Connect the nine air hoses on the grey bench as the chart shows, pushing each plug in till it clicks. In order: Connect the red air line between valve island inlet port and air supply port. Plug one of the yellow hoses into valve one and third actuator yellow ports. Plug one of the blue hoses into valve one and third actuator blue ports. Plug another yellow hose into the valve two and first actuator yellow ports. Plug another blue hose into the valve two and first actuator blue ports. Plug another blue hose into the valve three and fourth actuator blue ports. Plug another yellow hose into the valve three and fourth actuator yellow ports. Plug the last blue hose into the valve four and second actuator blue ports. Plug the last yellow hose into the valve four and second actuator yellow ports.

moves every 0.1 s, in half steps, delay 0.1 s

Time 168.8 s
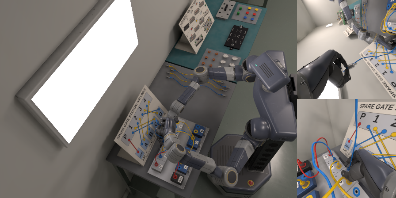C557 R483888419509580441401501485009t515530624i515563626m507544574r490540566l479540559e549853519 L481802405427544553442503419000t517465607i519446608m507455562r490457555l478458551e558825344

R501506504
R502502502
hold
hold
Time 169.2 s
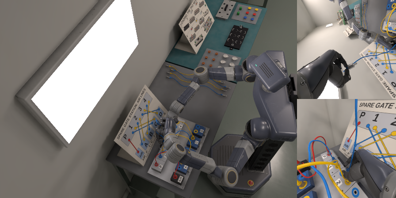C557 R483889419508581442401500485009t515530624i515563626m507544574r490540566l479540559e549854519 L481802405427544553442503419000t517465607i519446608m507455562r490457555l478458551e558825344

hold
hold
hold
hold
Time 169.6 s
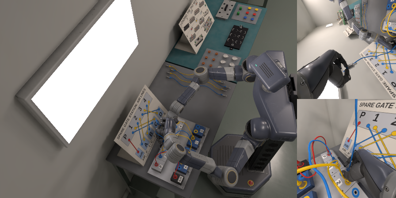C557 R483889419508581442401500485009t515530624i515563626m507544574r490540566l479540559e549854519 L481802405427544553442503419000t517465607i519446608m507455562r490457555l478458551e558825344

hold
hold
R503500505494500499500
R502502509488500500500
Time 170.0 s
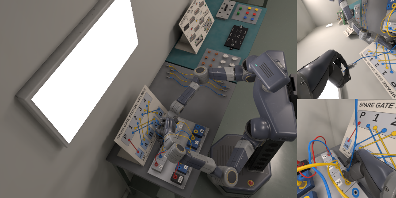C557 R483889419508581442401500485009t515530624i515563626m507544574r490540566l479540559e549854519 L481802405427544553442503419000t517465607i519446608m507455562r490457555l478458551e558825344

R502504513478500500500
R503504515469500500500
R503506517467498500500
R503506517467498500500
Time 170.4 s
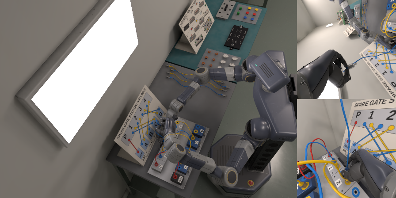C557 R483890421509571430401498485009t515530624i515563626m507544574r490540566l479540559e553861523 L481802405427544553442503419000t517465607i519446608m507455562r490457555l478458551e558825344

R501504515476500499500
R502500509484500499500
R501498504492500500500
Re500498500
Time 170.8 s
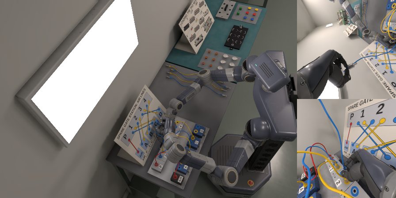C557 R482890423510557418401496485009t515530624i515563626m507544574r490540566l479540559e558870525 L481802405427544553442503419000t517465607i519446608m507455562r490457555l478458551e558825344

hold
hold
hold
hold
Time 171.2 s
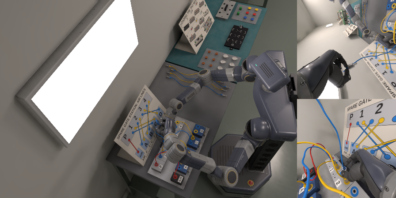C557 R482891423510556418401496485009t515530624i515563626m507544574r490540566l479540559e558870526 L481802405427544553442503419000t517465607i519446608m507455562r490457555l478458551e558825344

R504498501
hold
hold
Rt500501500i500497500
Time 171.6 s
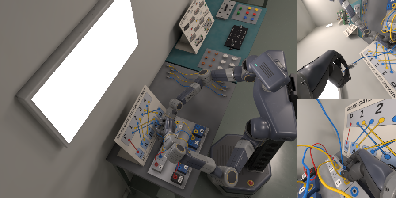C557 R482891423510556418401496485009t515530624i515563626m507544574r490540566l479540559e558870526 L481802405427544553442503419000t517465607i519446608m507455562r490457555l478458551e558825344

Rt500505500i501494500
hold
Rt500504500i501494500
Rt500501500i500497499
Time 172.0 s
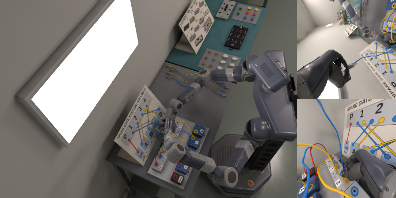C557 R482891423510556418401496485003t516533624i516559626m507544574r490540566l479540559e558870526 L481802405427544553442503419000t517465607i519446608m507455562r490457555l478458551e558825344

Rt500505498i501494497m500500499r500500499
Rt500510497i501491496m500500497r500500497l500500497
Rt501509497i501493498
Rt500505498i500496499m500500497r500500497
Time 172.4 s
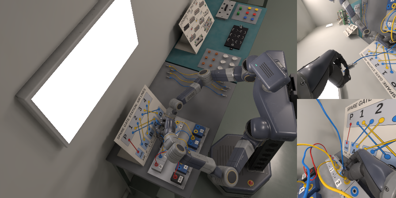C557 R482891423510556418401496485001t515534624i516556625m507544574r490540565l479540559e558870526 L481802405427544553442503419000t517465607i519446608m507455562r490457555l478458551e558825344

Rm500500497r500500497l501501498
Rm500500497l501501498
Rt501504499m500500497r500501498l500501498
hold
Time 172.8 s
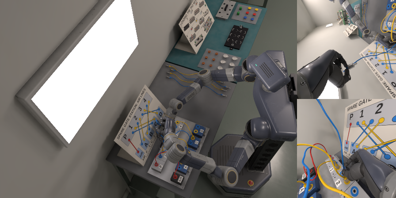C557 R482891423510556418401496485001t515535624i516557625m507544570r490540561l479540555e558870526 L481802405427544553442503419000t517465607i519446608m507455562r490457555l478458551e558825344

hold
R504496501m500500499r499501499l500500499
R504494501
R504492499506500501500
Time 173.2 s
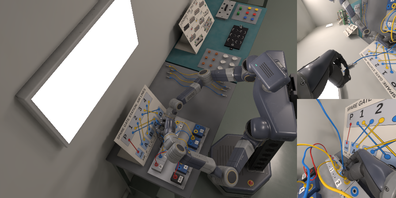C557 R482890423510556418401496485001t515534624i516556625m507544567r490541560l478541554e558870526 L481802405427544553442503419000t517465607i519446608m507455562r490457555l478458551e558825344

R505490495512500500500
R506488489522500500500
R509488487530500502500
R509488484534500503500t501506499m500500499
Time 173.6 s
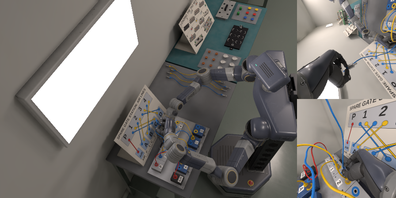C557 R483889422510564423401497485001t515534624i516556625m507544567r490542559l478541553e555865525 L481802405427544553442503419000t517465607i519446608m507455562r490457555l478458551e558825344

R509490484536500503500t500504499
R509490485534500503500e475444464
R509494487528500502500t500504499i501495499e480452465
R505496493518500502500
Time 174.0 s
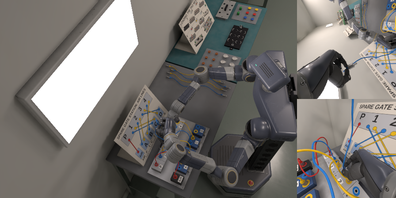C557 R484888419508581442401499484001t515534624i516556625m507544566r490542559l478541553e549853519 L481802405427544553442503419000t517465607i519446608m507455562r490457555l478458551e558825344

R505498497510500502500t501505499
hold
Ri501495498
hold
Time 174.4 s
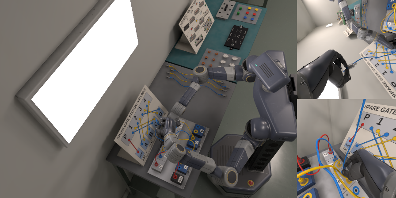C557 R485888418508586450401500484001t515534624i516556625m507544566r490542559l478541553e548849516 L481802405427544553442503419000t517465607i519446608m507455562r490457555l478458551e558825344

hold
hold
hold
R502500502500500498500
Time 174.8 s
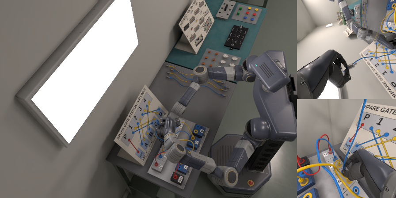C557 R485888418508586450401500484001t515534624i517556625m507544566r490542559l478541553e548849516 L481802405427544553442503419000t517465607i519446608m507455562r490457555l478458551e558825344

R500504502502500498500
R500506502
R502508502
R504506503
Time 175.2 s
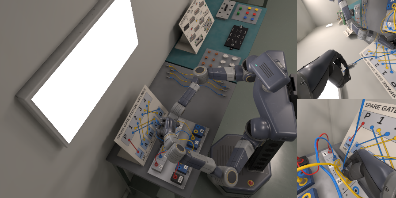C557 R484889418508587451401501484001t515534624i517556625m507544566r490542559l478541553e548849515 L481802405427544553442503419000t517465607i519446608m507455562r490457555l478458551e558825344

hold
hold
Rt500507498i500493498r500500499
Rt501508498i501492498m500500499r500501498l501500499
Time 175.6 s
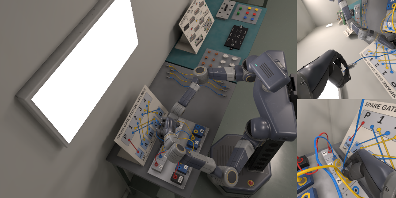C557 R484890418508587451401500484001t515534624i517556625m507544566r490542559l478541553e548849515 L481802405427544553442503419000t517465607i519446608m507455562r490457555l478458551e558825344

Rt500510497i501491497m500501498
Rt501512496i502489496r500501498l500501498 L504500501
Rt501513496i502488495m500501498 L509508498
L513520495500500502500
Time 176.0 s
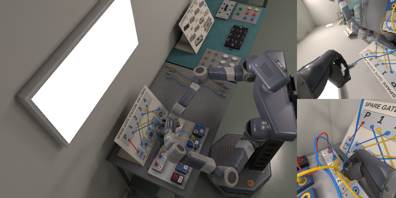C557 R484890418508587451401501484000t515535624i516555625m507545564r490542557l478542552e548849515 L481802405427544553442503419000t517465607i519446608m507455562r490457555l478458551e558825344

Rr500501499 L523540488499498504500
L532560484497494505500
L538578483493488507500
L544588484490486508500
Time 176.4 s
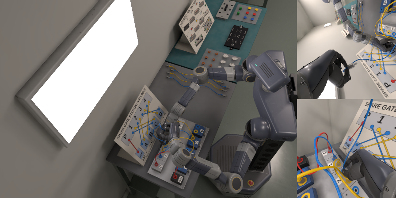C557 R484890418508587451401501484000t515535624i516555625m507545563r490543556l478542551e548849515 L485811402425542551444500417000t517465607i519446608m507455562r490457555l478458551e563833339

L549590481490488508500
L550590475493494507500t502490495i502508495
L547590471499502504500t502489494i502509494
L542590466504508503500t502487493i502511493
